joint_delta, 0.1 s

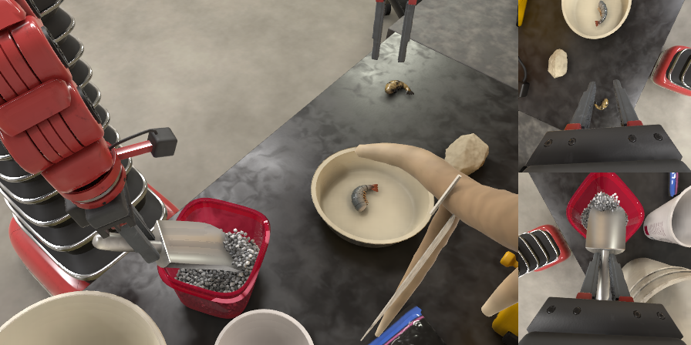R joints -47 22 36 4 35 -31 100, 674 -183 156, 12 17 -98, 87 -49 2, 17. L joints 36 34 -6 -12 -151 18 -106, 683 355 143, 23 -29 -93, -89 -44 -8, 33. Torso joints 884. Camera 1014 -346 732, -42 46 -78, 74 67 0

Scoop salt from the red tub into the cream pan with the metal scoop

R556456508533707481548484 L501500499500501500500500
